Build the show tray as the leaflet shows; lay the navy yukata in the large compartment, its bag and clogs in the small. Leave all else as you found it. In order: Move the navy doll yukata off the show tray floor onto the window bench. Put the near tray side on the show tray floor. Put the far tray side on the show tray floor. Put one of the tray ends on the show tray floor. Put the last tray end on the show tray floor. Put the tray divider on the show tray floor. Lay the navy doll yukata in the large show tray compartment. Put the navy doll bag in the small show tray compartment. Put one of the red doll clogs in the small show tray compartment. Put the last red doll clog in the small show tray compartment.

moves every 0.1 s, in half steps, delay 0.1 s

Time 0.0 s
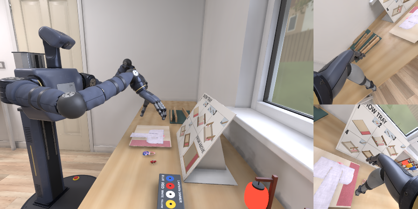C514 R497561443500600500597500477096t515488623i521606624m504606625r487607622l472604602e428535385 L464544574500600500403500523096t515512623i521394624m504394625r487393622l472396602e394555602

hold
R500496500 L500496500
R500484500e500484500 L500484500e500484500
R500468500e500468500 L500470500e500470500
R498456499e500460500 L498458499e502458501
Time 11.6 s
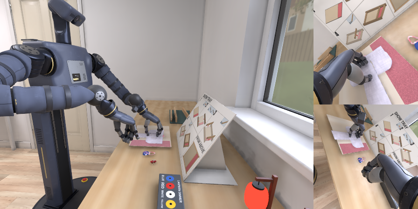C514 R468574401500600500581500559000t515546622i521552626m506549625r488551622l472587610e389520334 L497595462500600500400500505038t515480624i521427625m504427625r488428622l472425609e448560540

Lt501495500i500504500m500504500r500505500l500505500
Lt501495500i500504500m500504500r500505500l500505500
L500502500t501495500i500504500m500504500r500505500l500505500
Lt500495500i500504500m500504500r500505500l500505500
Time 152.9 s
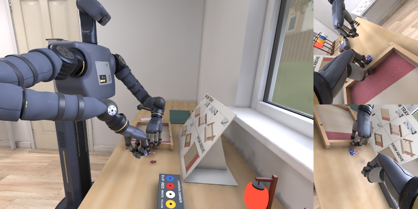C514 R481583390500600500582500557000t512549621i521549625m503550625r488551622l472587610e406513322 L495595430498600493519507598006t519466624i527445626m504447624r487449622l472448609e483562532

hold
Lt500480493i495511496m500504498r500503499
Lt499500500i500501500m500501500r500501500
Lt500501500i501499500m500499500r500498500l500498500
Lt500502500i502498500m500497500r500497500l500497500
Lt500503499i501497499m500496499r500496500l500495500
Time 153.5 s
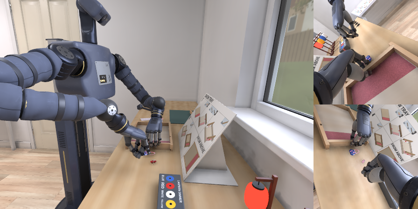C514 R481583390500600500582500557000t512549621i521549625m503550625r488551622l472587610e406513322 L494595430498600493519507598009t519469625i527443626m504446625r487449622l472448609e483562532

Lt499507499i501491499m500491500r501492499l499490500
Lt497510500i497486500m500488501r501488499l500485500
Lt496509500i496491500r501491499
Lt496506500i494497500r500491500l501492500
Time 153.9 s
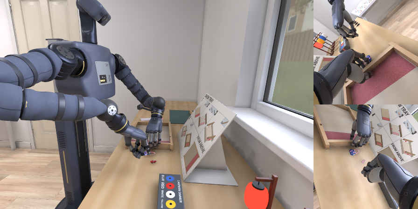C514 R481583390500600500582500557000t512549621i521549625m503550625r488551622l472587610e406513322 L495595431498600493519507598024t518474624i528434625m504437625r488440621l471437610e483562532

Lt496504500
Li497501500
Lt498501501
L500496500t498500501
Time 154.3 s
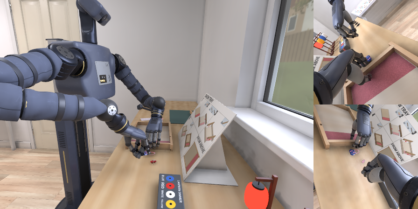C514 R481583390500600500582500557000t512549621i521549625m503550625r488551622l472587610e406513322 L494595431498600493519507598032t514479624i521431625m504432625r488431621l472429609e483562532

L500486500t499499501
L500468500t501497500
L501450503t502496500
L502446518500496500500
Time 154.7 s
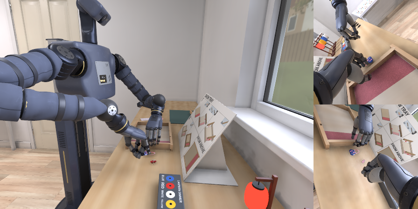C514 R481583390500600500582500557000t512549621i521549625m503550625r488551622l472587610e406513322 L495590431498600493519507598031t514477625i521431625m504432625r488431621l472429609e484561532

L505456544500490500500
L510470565500488500500
L511482576501486503500
L510490578501484503500
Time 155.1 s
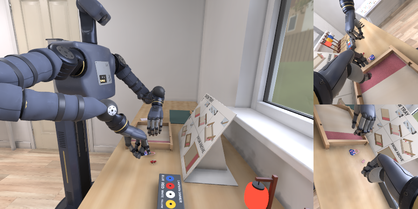C514 R481583390500600500582500557000t512549621i521549625m503550625r488551622l472587610e406513322 L496581441499600493512507599028t515475625i521431625m504432625r488431621l472429609e485558540

L510492578500484500500
L510492578500486500500
L510490578502486501500
L512490579502484501500
